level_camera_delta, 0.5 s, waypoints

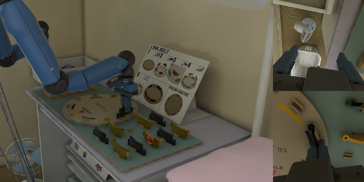R -34 591 1381, 0 100 0, 79 0 -61, 7. L -507 551 1856, 0 100 0, 57 0 -82, 94. Base. Camera 648, 1 34 94, 100 -2 0

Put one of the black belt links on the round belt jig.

R500504500500500500494 L500500500 B500500500
